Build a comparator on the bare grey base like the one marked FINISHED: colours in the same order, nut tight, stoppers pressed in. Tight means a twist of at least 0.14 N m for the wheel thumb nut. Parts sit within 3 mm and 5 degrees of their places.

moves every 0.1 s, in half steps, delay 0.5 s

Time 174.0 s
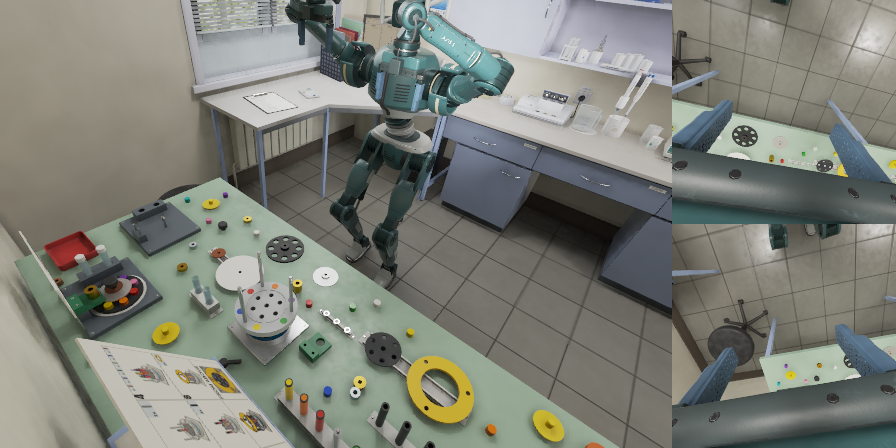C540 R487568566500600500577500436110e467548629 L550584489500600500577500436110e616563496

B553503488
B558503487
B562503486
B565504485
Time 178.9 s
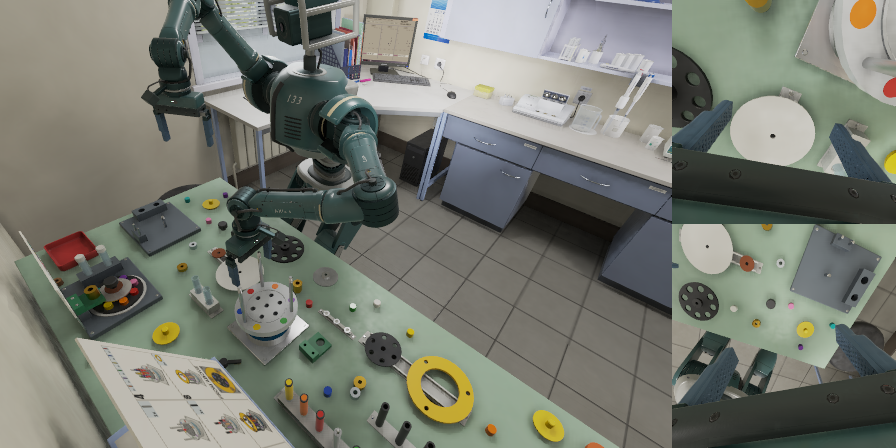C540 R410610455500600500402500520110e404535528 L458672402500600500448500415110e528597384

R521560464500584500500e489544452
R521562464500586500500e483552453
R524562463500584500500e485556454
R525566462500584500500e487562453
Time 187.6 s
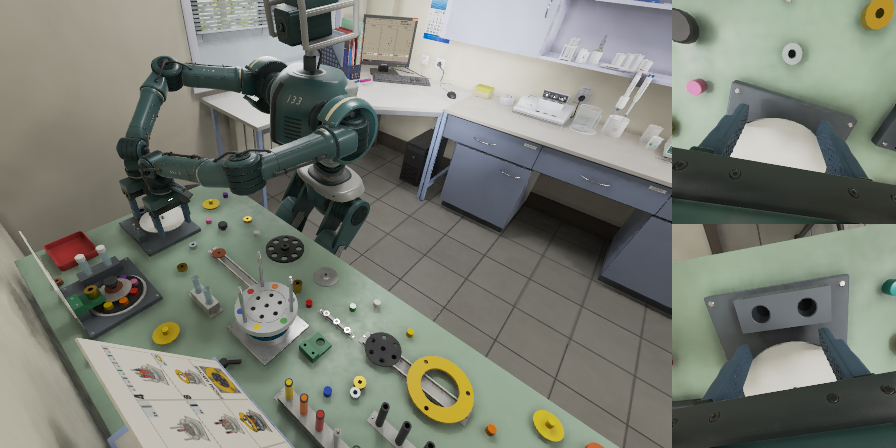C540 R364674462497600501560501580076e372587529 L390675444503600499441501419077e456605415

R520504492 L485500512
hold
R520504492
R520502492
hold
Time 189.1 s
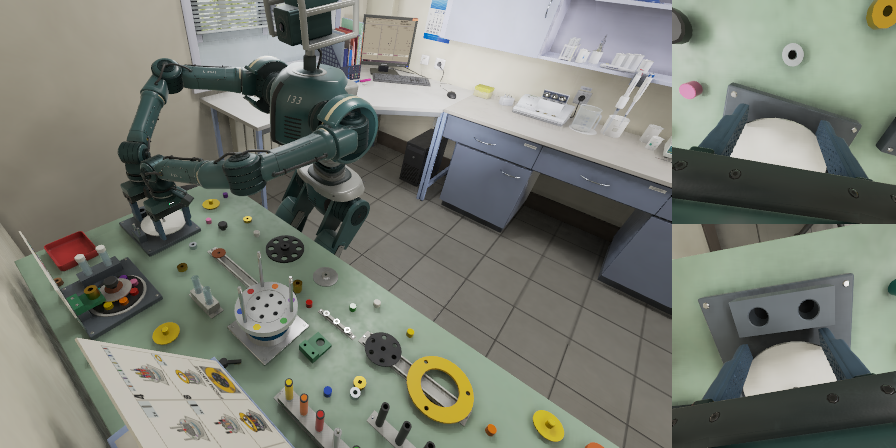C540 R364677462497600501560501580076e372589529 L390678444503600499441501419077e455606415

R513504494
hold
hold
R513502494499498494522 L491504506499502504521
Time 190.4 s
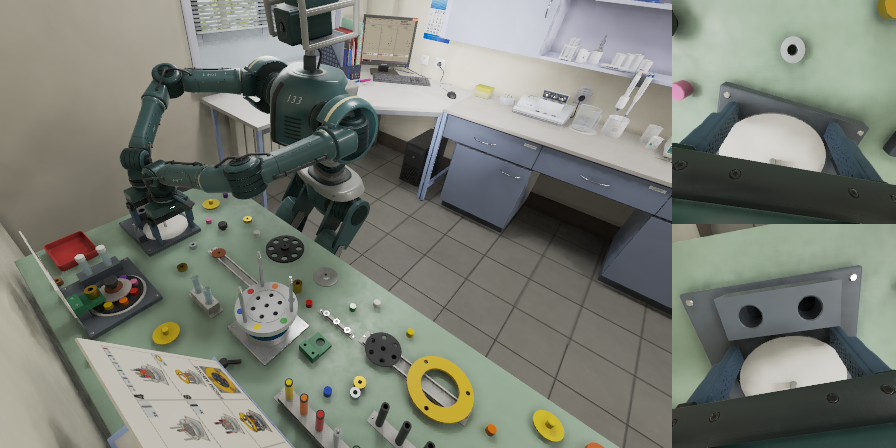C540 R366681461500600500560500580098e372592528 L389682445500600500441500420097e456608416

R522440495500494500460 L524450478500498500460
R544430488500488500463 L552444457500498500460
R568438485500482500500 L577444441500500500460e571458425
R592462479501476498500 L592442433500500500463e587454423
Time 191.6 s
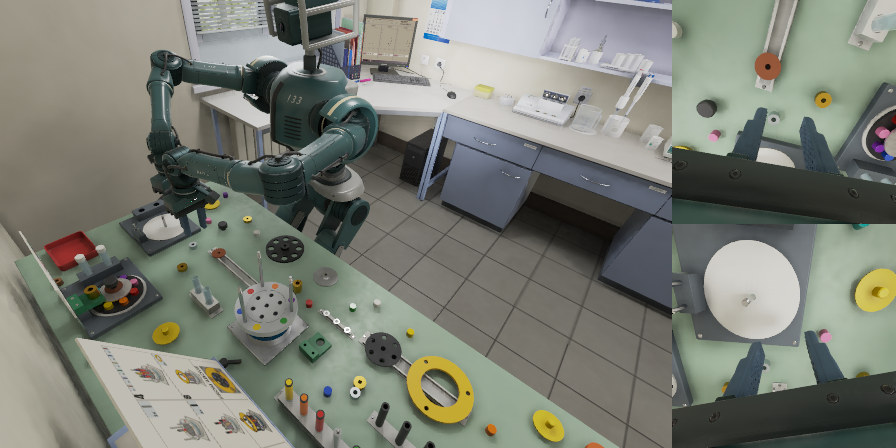C540 R395665455500600500537500593046e376581522 L417659425499600500441499419034e483593391

R625510474498468499500 L612440454
R625512474498468499500 L613442455
R621512472498470499500 L615450456
R612516475500472500500 L618474458501500498500
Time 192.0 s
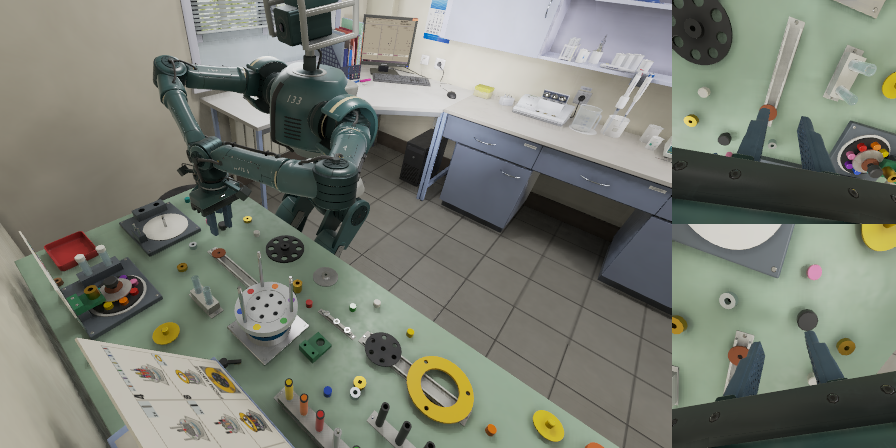C540 R422667449500600500513500599046e385581506 L440645413499600500441499419033e510588384

R597522480500474500500e565550459 L618502458
R572522485498480499500e540568476 L618534458e562526533
R544518491498488499500e517580492 L615558460e600546577
R519510496e504560501 L615568463
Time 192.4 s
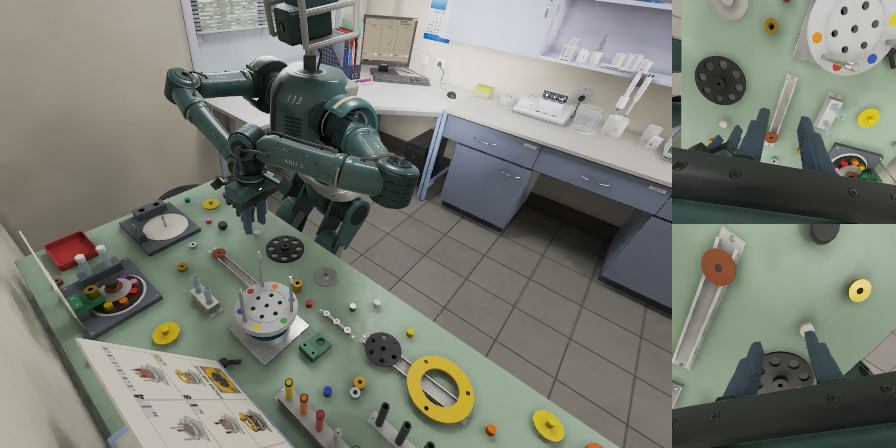C540 R450670443499600500489500599046e400585489 L465632402499600499441499420033e538587386

L617570464
L612568464499500497500
R498500499 L612568464e550520581
L613570462e542520578
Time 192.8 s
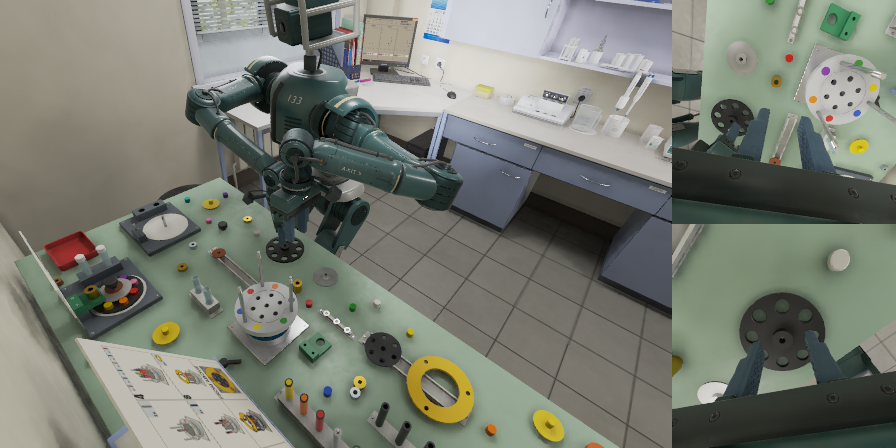C540 R471674438499600500470500595046e414595480 L490632393500600500441500419033e563595397

L613570462e531510566
L612568461e523506553
L609566461499500497500e514510538
L601562463
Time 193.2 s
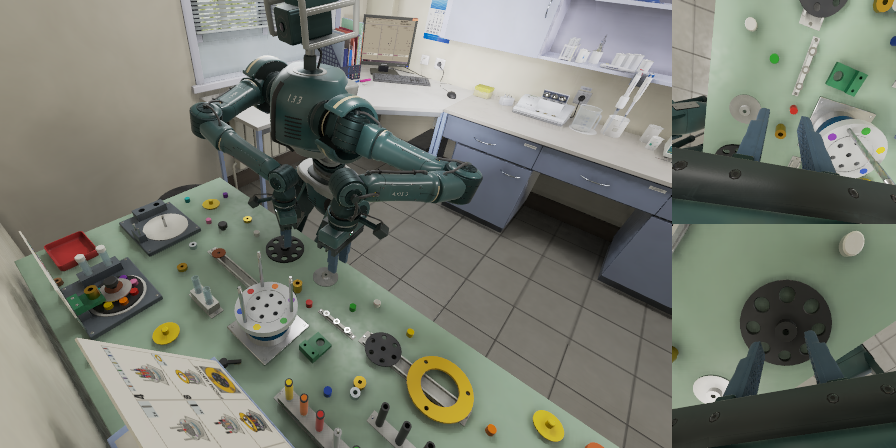C540 R474675438500600500468500595046e415603480 L515647385499600501441500420033e582603418

L590556466498500499500
L565540473
L543526482
L518510490
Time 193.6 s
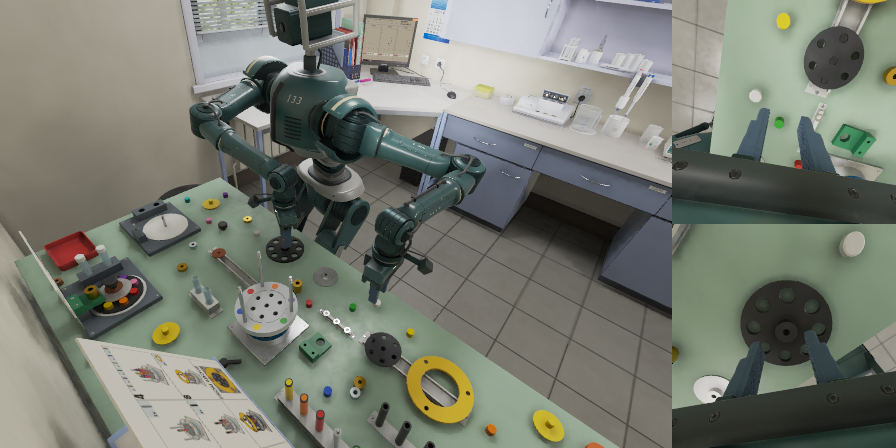C540 R474675438500600500468500595046e414603480 L540662376499600501441500419033e589606432

L503502495
hold
hold
R501520503 L491512499e498508496
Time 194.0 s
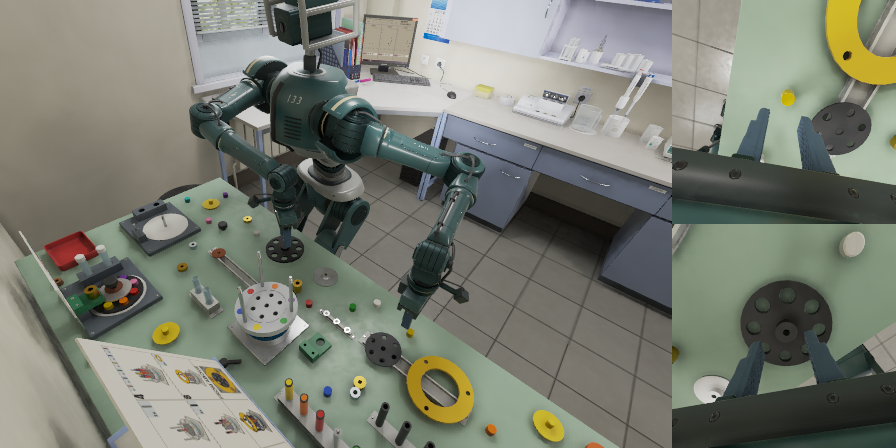C540 R474675437500600500468500595046e414603480 L559675369499600501441500420033e590607436

R498536506 L487524498e496510492
R498538503 L489526498
R497530501500500500475 L496524499
R502518501e501520503 L500520500
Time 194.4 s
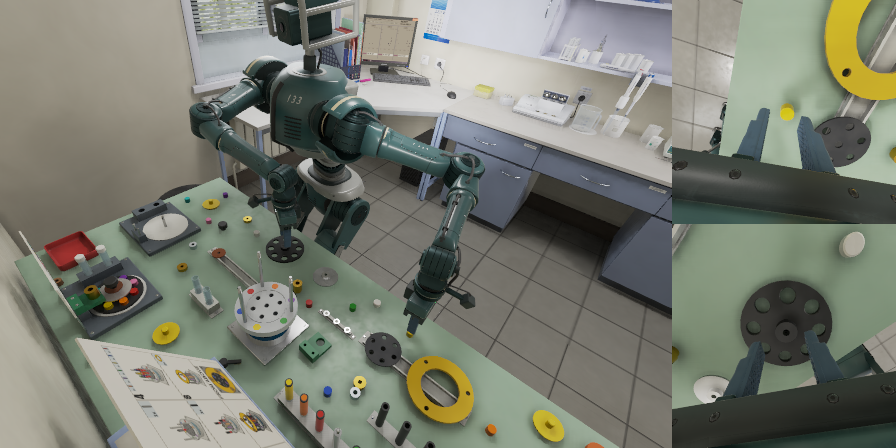C540 R474675438500600500468500595046e414603480 L561676368500600500441500419033e590607435

R500508500e498514503 L502516501498500499478
L500510500
L500506500
hold
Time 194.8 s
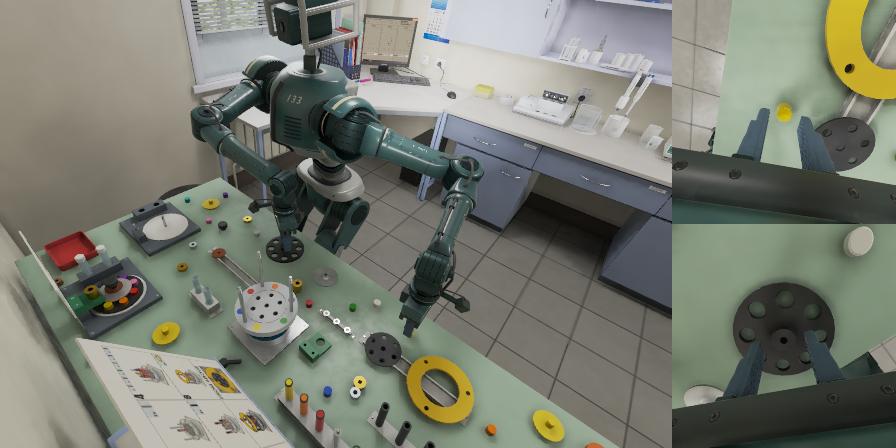C540 R473681438500600500468500595046e415606480 L559680368500600500441500419033e589608434

R500500500500500500493
R500500500500500500504
L500502500502500501493
hold
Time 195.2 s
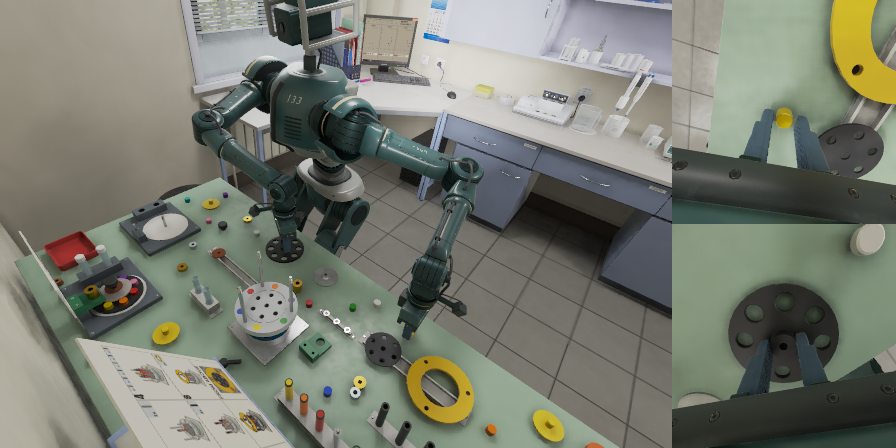C540 R473684438500600500468500595028e415608480 L559684368500600499441500419020e589608433

L500502500501500498504
hold
L500502500500500500500
hold
hold
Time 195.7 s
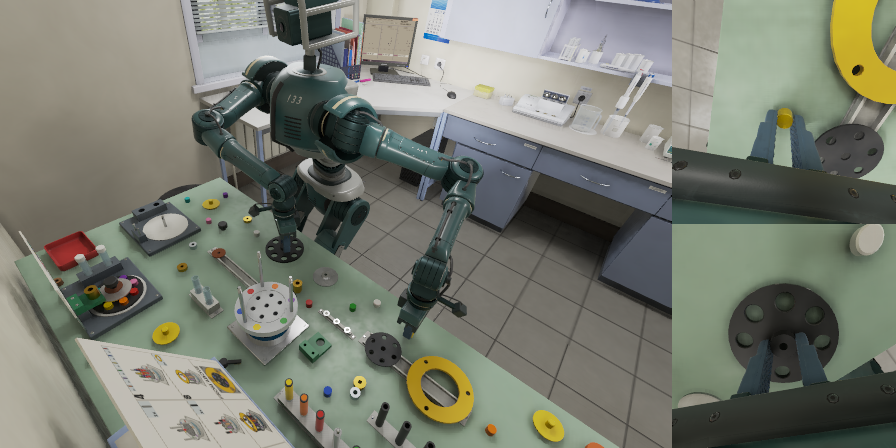C540 R473684438500600500468500595027e415608480 L559684368500600500441500419017e589608433

R500486500
R497468501
R479450503
R453438505
R417446510
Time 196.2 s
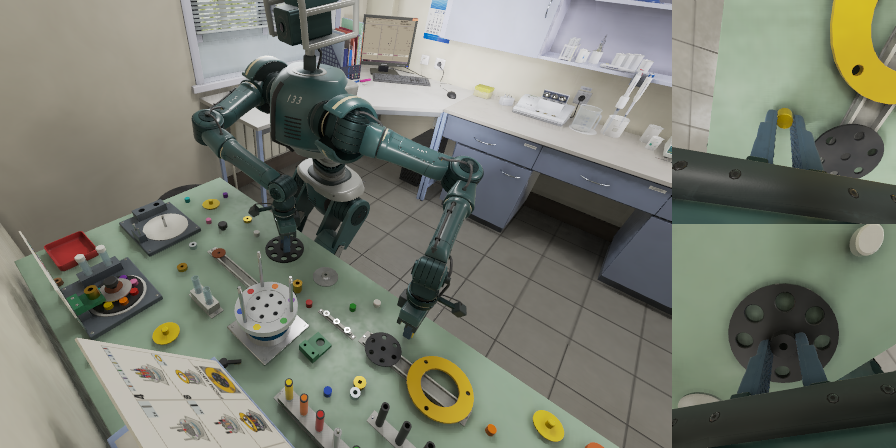C540 R473684438500600500468500595027e415608480 L559684368500600500441500419017e589608433

R388460515
R371476518
R368484519
R366486518
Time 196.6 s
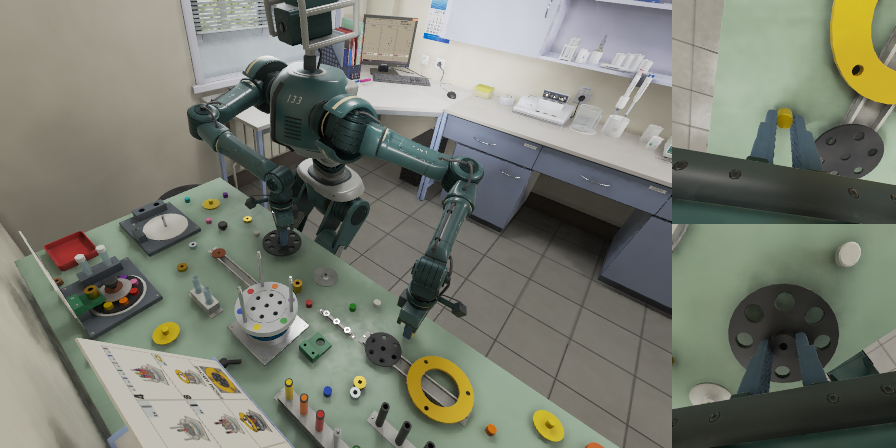C540 R472677439500600500468500595027e412605481 L559684368500600500441500419017e589608433

R365486517
R366486518
R366488518
R364490518
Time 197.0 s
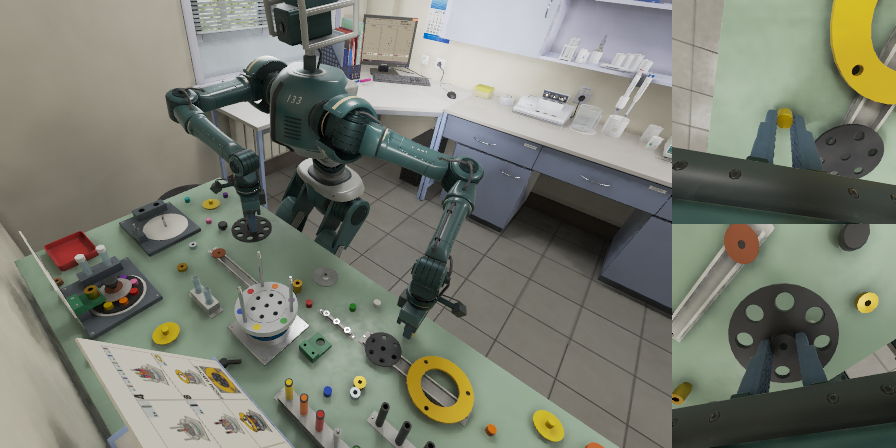C540 R445668442500600499468501595027e395598492 L559684368500600500441500419017e589608433

R364492518
R376502517502498501500
R392514515
R420518512
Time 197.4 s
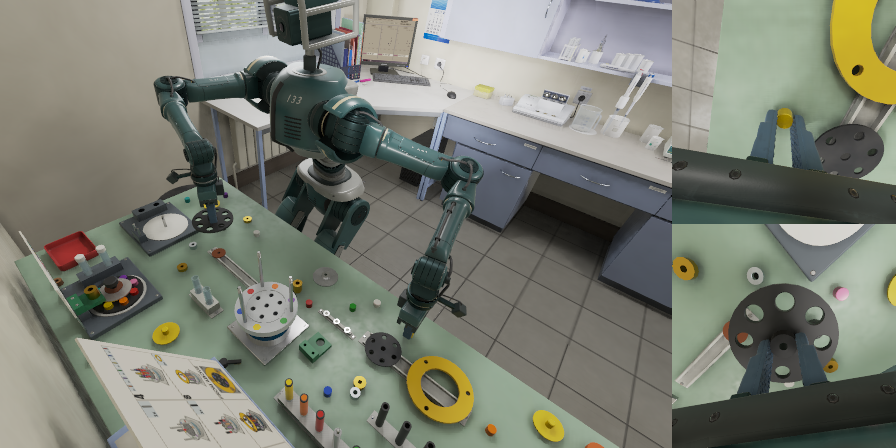C540 R415664447500600500468500595027e380595509 L559684368500600500441500419017e589608433

R450516508499500502500
R476510504
hold
hold
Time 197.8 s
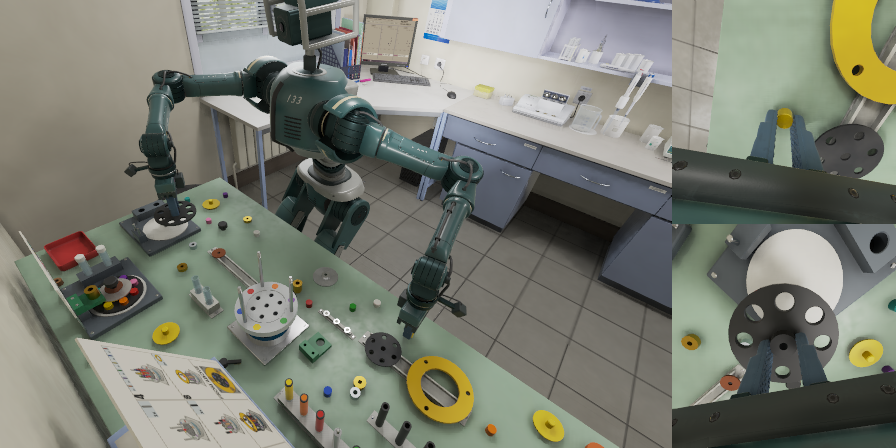C540 R386664451501600501467500594027e374595523 L559684368500600500441500419017e589608433

hold
hold
hold
R502498497
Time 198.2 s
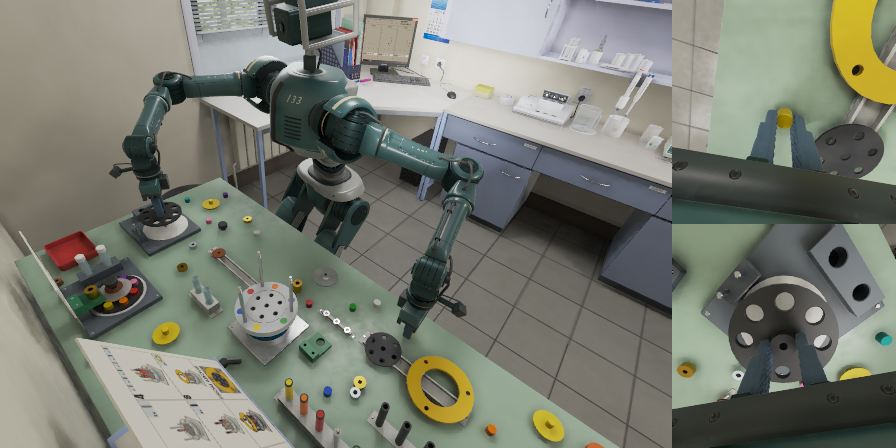C540 R377667453500600500467500594027e373597526 L559684368500600500441500419017e589608433

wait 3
R501502503
R502506504
R502510504
R501510503
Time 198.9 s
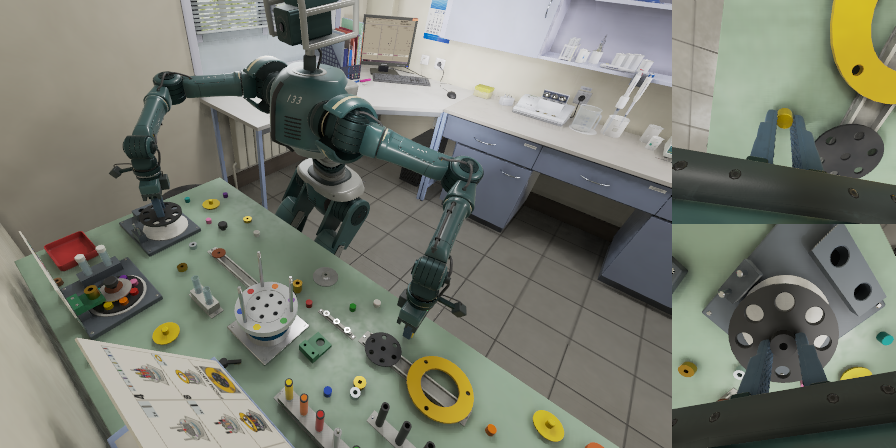C540 R377667452500600500467500594027e373597526 L559684368500600500441500419017e589608433

R499508502
R500508500
R500510500
R500512500
R500510500
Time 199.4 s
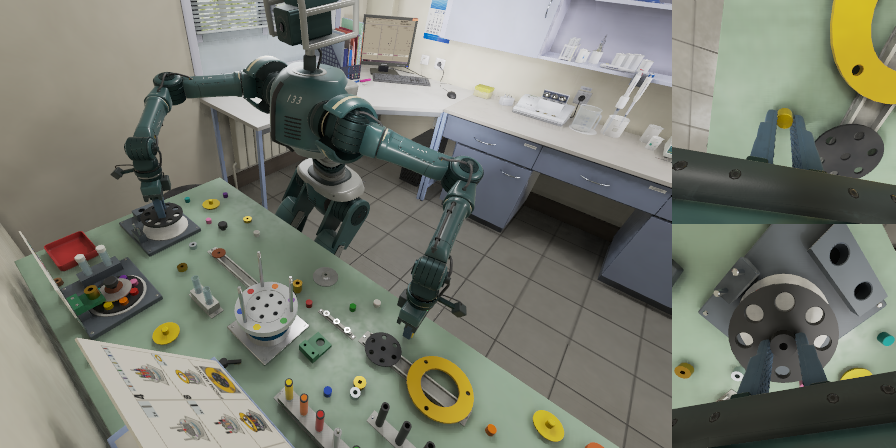C540 R377668453500600500467500594027e373598526 L559684368500600500441500419017e589608433

R500510500
R501510498
R500500500 L500500500
hold
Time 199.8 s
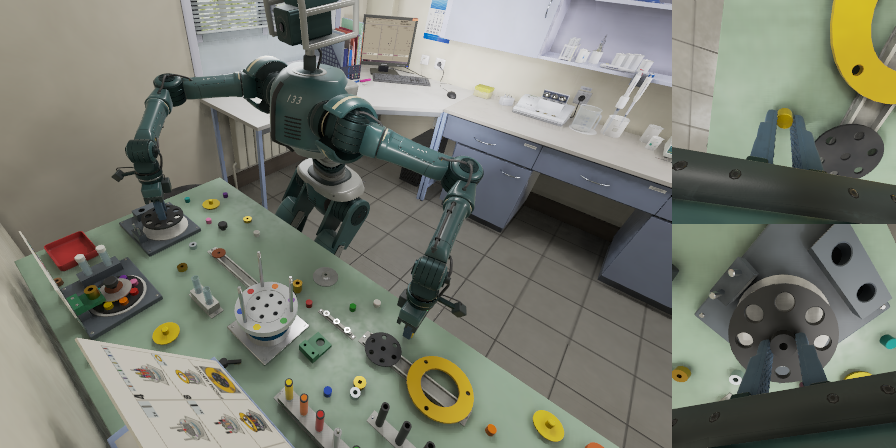C540 R377670453500600500467500594027e373599526 L559684368500600500441500419017e589608433

hold
hold
hold
hold
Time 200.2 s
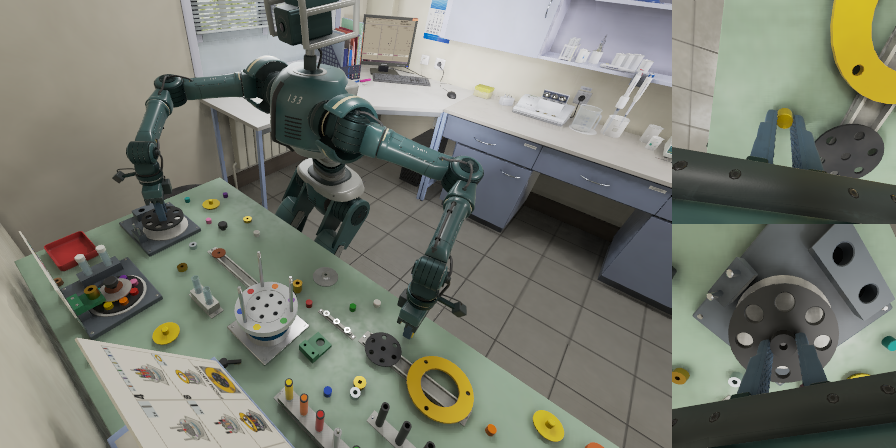C540 R377671453500600500467500594027e373599526 L559684368500600500441500419017e589608433

R503500499
R504502501
R502502501
R497500501
R499500502
R501500503
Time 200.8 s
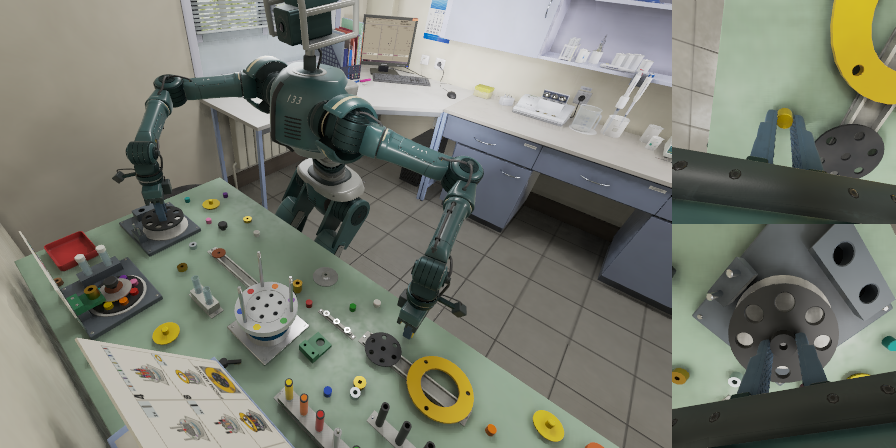C540 R377671453500600500467500594027e373599526 L559684368500600500441500419017e589608433

R502500501
R502500497
R501500498
R502500501
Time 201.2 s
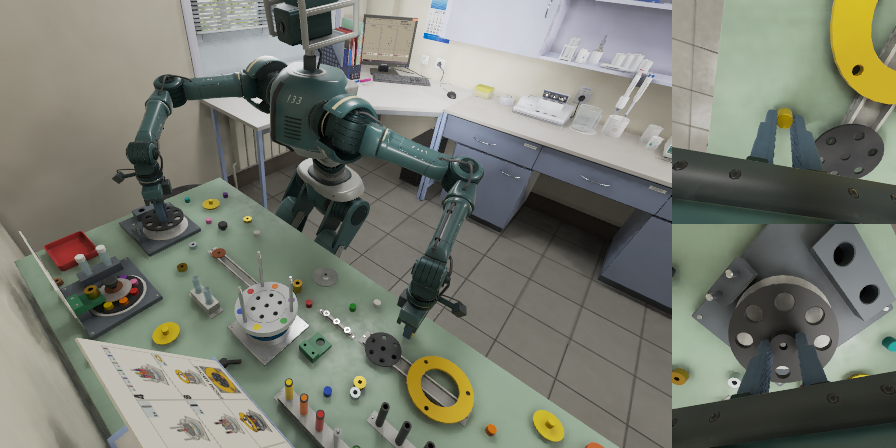C540 R377672453500600500467500594027e373600526 L559684368500600500441500419017e589608433

R502502501
R502504501
hold
hold
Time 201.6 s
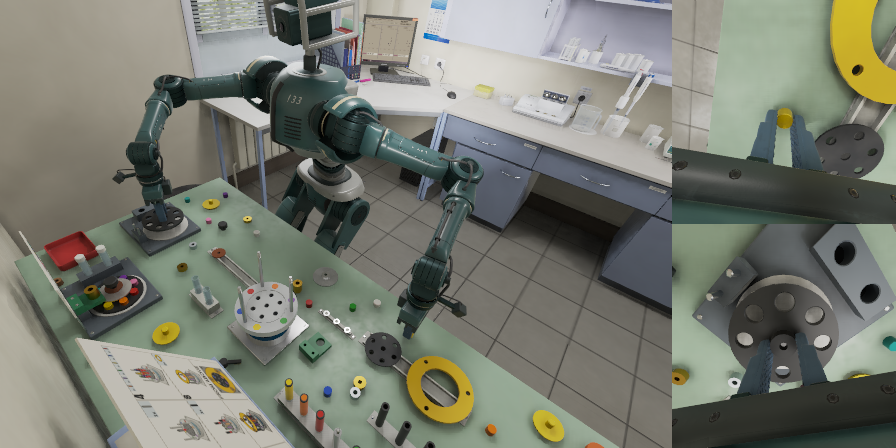C540 R377672453500600500467500594027e373600526 L559684368500600500441500419017e589608433

hold
R502504501
R500508500
R500510500
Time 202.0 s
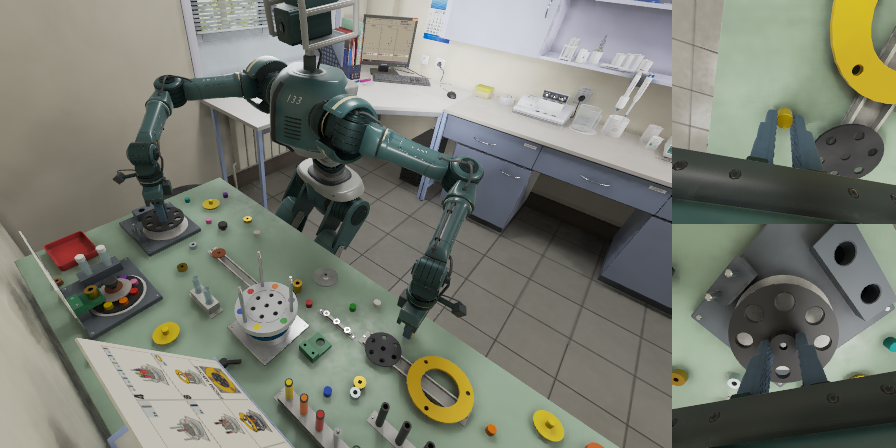C540 R377672453500600500467500594027e373600526 L559684368500600500441500419017e589608433

R500510500
R500510500
R500510500
R500510500
R500510500
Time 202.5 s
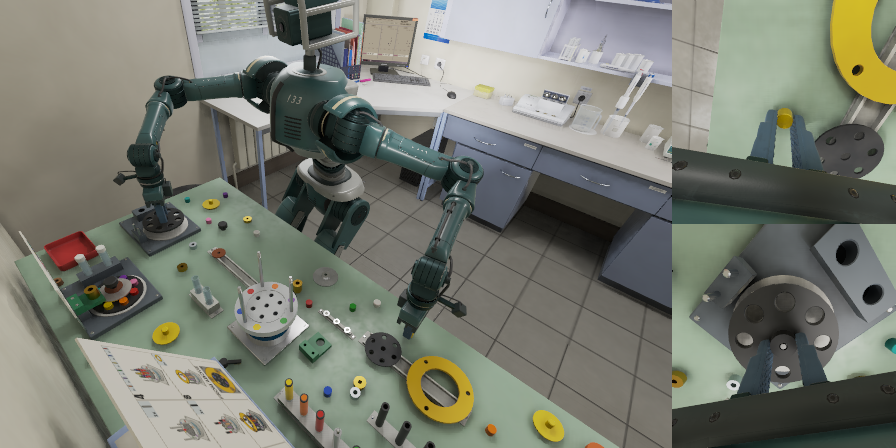C540 R377673453500600500467500594027e373600526 L559684368500600500441500419017e589608433

R500510500500502500500
R500508500
R500508500
R500510500
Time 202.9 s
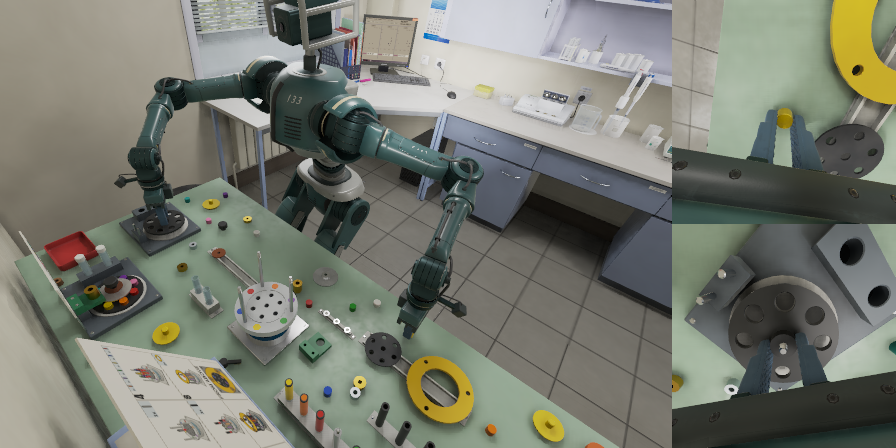C540 R377676453500600500467500594027e373602525 L559684368500600500441500419017e589608433

R500508500
hold
hold
R500502500500500500514
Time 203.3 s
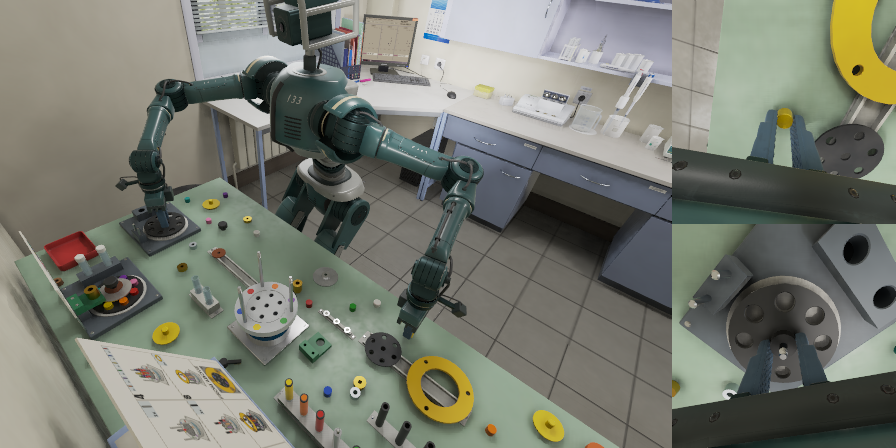C540 R377678453500600500468500595027e373603525 L559684368500600500441500419017e589608433

R500502500500500500511
hold
hold
R500494500 L500492500
R500482500 L500480500
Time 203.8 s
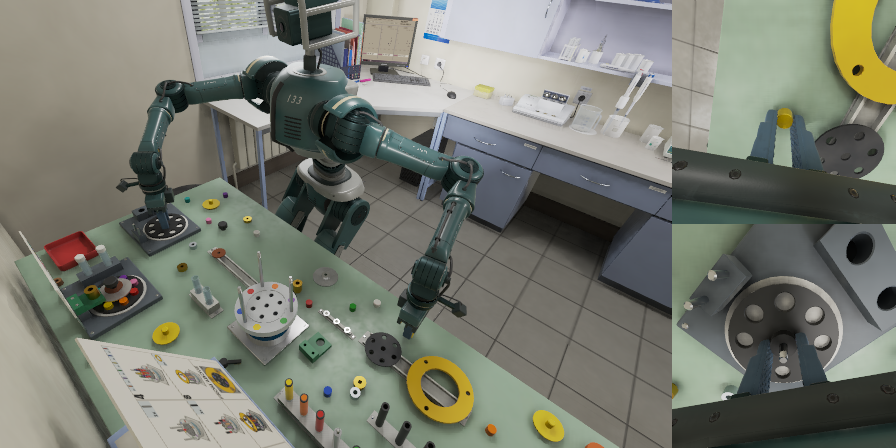C540 R377679453500600500468500595027e373604525 L559684368500600500441500419017e589608433

R499466502 L488462504
R500450500 L468442512
R508446505500500500495 L439438524e502496504
R522452514 L408444535e497500491
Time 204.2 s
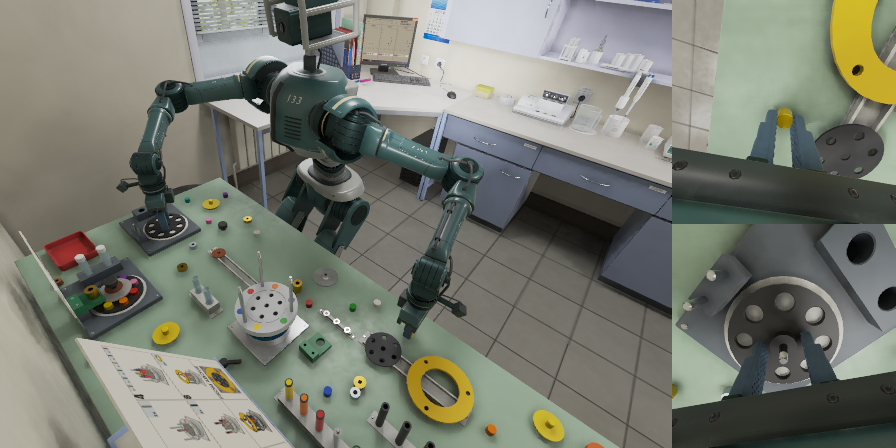C540 R377679453500600500468500595038e373604525 L559683368500600500441500419017e589608433

R545466527 L388452544501502503500e490496475
R568482542 L381458546e485496461
R586500554 L377460549502502501500e475492443
R596512561 L377460549e465486429
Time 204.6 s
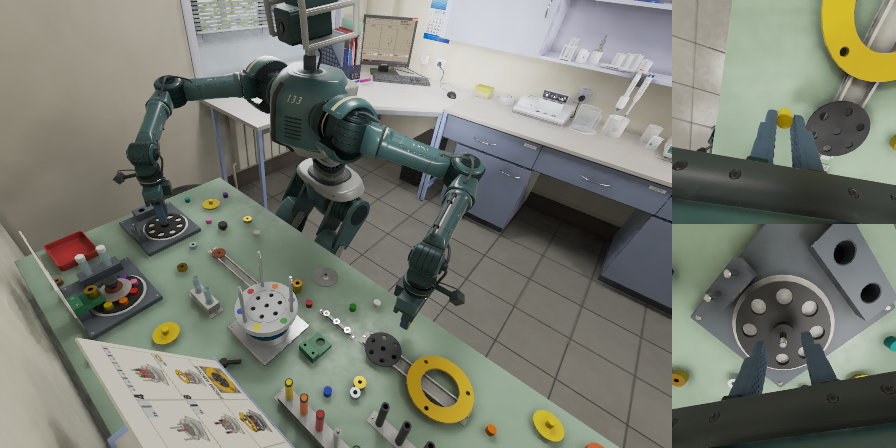C540 R378671453500600500468500595038e373600526 L554673370501600500441500419017e590606434

R595522560 L377462549502502501500e456484421
R585528553 L377460549e443478412
R566528541 L376460550
R545522527501500498500 L374462549502502501500
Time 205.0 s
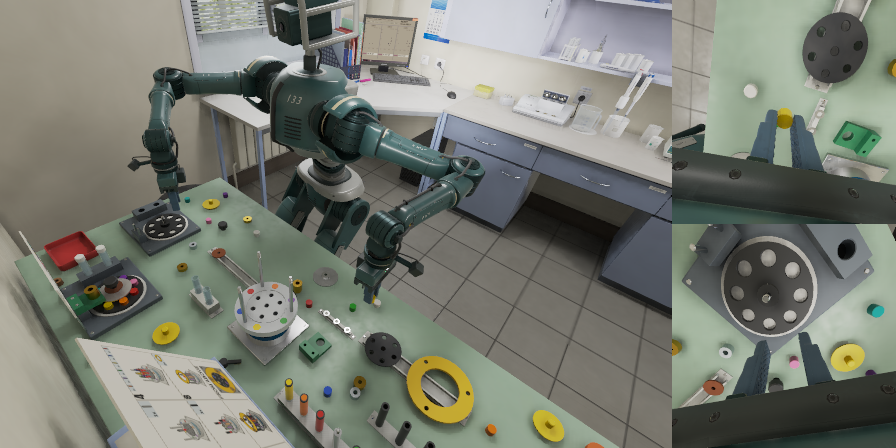C540 R389664460500600500468500595033e371596531 L530663380500600499440500420017e588606429

R523514515 L374470549
R510506507 L373482551501502503500e375456420
L375500552e366452434
L374514549501502503500
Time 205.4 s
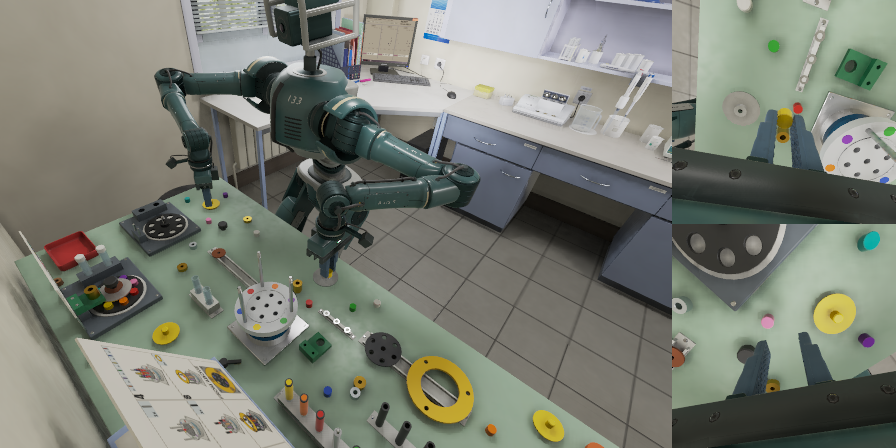C540 R409669472499600500468500595033e370597535 L503654391501600500439500421017e578602412

L373524551
L374530549
L374532549501502503500
L374532549e354502512
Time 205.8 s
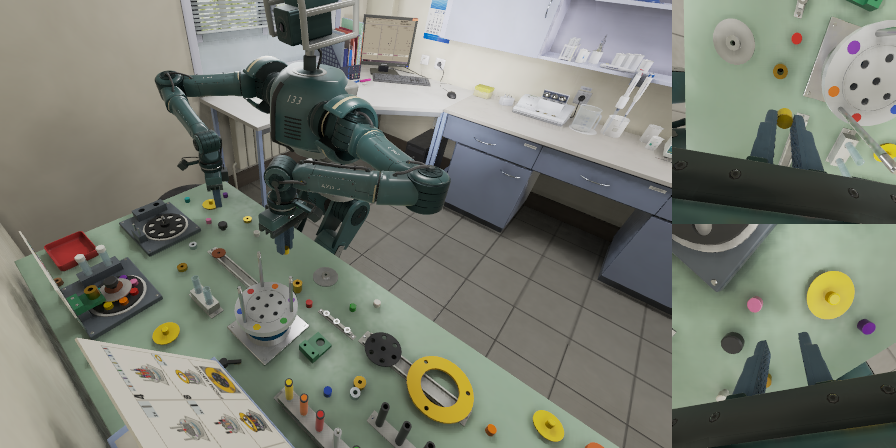C540 R413672475500600500468500595033e370599534 L476649402501600500438500422017e553593392

L376532548499502502500e362506524
L376532548e372514535
L376530548501502503500e378520547
L376530548501502503500e382522559
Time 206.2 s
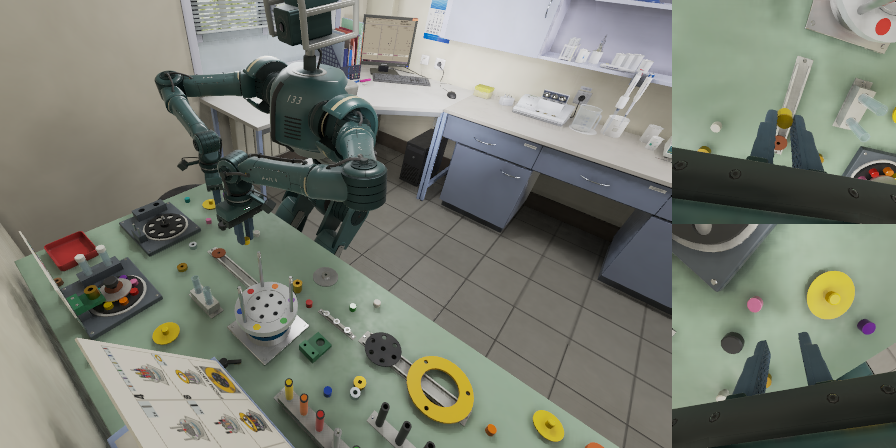C540 R413672475500600500468500595033e371599534 L449654414501600500437500422017e520587384

L374532546
L375532545498502503500
L382532545
L393534540499502502500
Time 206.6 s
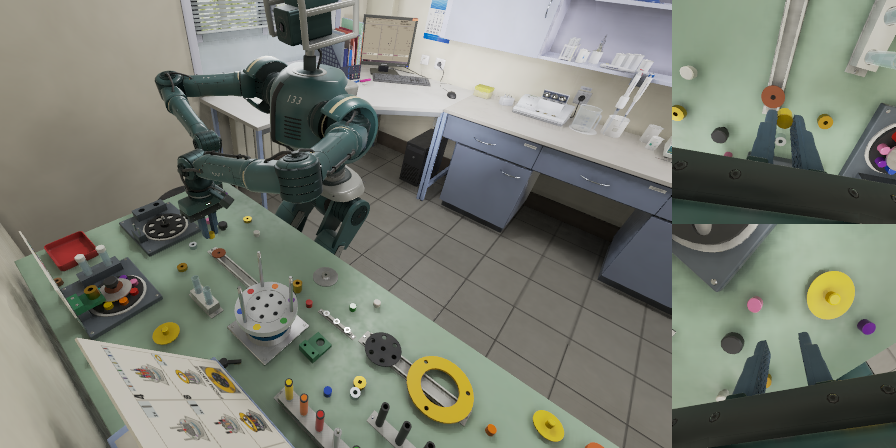C540 R413672475500600500468500595033e371599534 L425660424501600500436501423017e489589389

L414534529
L440528518
L467518507
hold
